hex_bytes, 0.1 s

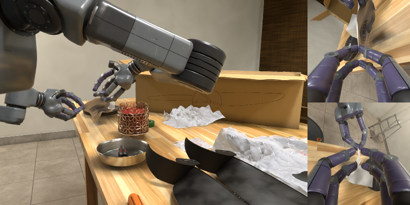R -227 157 1063, -79 57 23, -22 -61 76, 11, tips 22 -16 175, 22 14 175, -22 15 175, -22 -14 175. L -335 229 1088, 53 34 77, 27 80 -54, 0, tips 23 6 176, 22 -8 177, -22 -5 177, -22 7 177. Camera 296, 0 18 98, 100 0 0

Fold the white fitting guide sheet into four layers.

7FA7EC804800800800F468008138048007E78028007EA80380081B803800800800800800800FFF800800800800800800800800800800800800
